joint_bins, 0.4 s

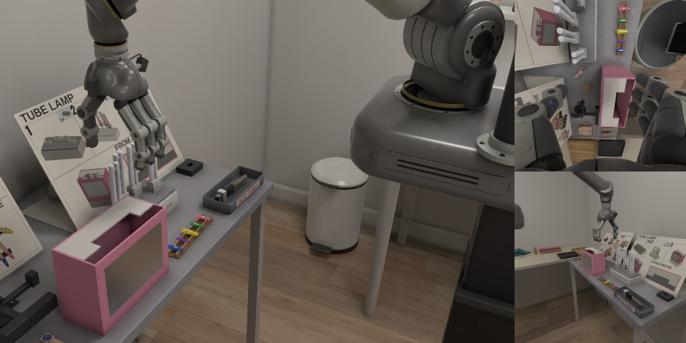R joints -51 54 -52 98 33 65 142, 615 140 267, 0 0 -100, -100 1 0, 116, tips 0 -70 176, 30 69 178, 0 69 178, -30 69 178. Torso joints 931. Camera -40 930 765, 36 -80 -48, -90 -43 4

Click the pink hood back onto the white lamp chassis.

103 125 126 137 131 124 146 201 128 128 128 128 128 128 128 128 128 128 128 128 128
